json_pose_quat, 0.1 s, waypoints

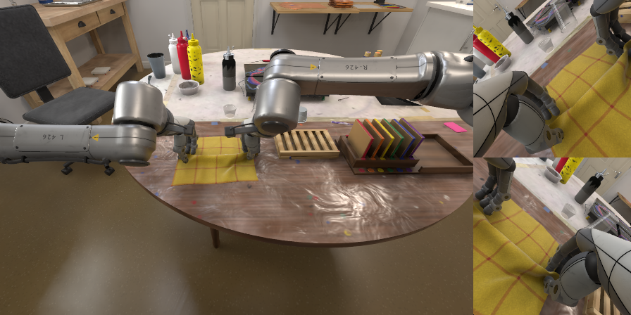R 585 10 14, 0 0 -100, 97 26 0, 3, tips 18 46 129, 24 63 133, 6 68 133, -11 70 132. L 573 182 15, 1 0 -100, -99 11 -1, 22, tips 16 -33 133, 25 -69 135, 6 -72 135, -11 -73 131. Base. Head 5 42. Camera 137 8 410, 74 6 -67, 9 -100 0
{"right": {"position": [0.585, 0.010, 0.014], "rotation": [0.001, 0.609, 0.794, 0.001], "gripper": 0.003, "thumb": [0.018, 0.046, 0.129], "index": [0.024, 0.063, 0.133], "middle": [0.006, 0.068, 0.133], "ring": [-0.011, 0.070, 0.132]}, "left": {"position": [0.573, 0.182, 0.015], "rotation": [0.001, -0.665, 0.747, -0.003], "gripper": 0.022, "thumb": [0.016, -0.033, 0.133], "index": [0.025, -0.069, 0.135], "middle": [0.006, -0.072, 0.135], "ring": [-0.011, -0.073, 0.131]}, "base": [0.000, 0.000, 0.000], "head": [0.087, 0.732]}

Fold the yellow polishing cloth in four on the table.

{"right": {"position": [0.585, 0.009, 0.011], "rotation": [-0.002, 0.609, 0.793, -0.001], "gripper": 0.011, "thumb": [0.016, 0.039, 0.133], "index": [0.025, 0.065, 0.135], "middle": [0.006, 0.067, 0.133], "ring": [-0.011, 0.064, 0.132]}, "left": {"position": [0.573, 0.183, 0.011], "rotation": [-0.004, -0.668, 0.744, -0.003], "gripper": 0.038, "thumb": [0.014, -0.022, 0.135], "index": [0.025, -0.077, 0.136], "middle": [0.006, -0.076, 0.136], "ring": [-0.011, -0.074, 0.131]}, "base": [0.000, 0.001, 0.000], "head": [0.100, 0.732]}
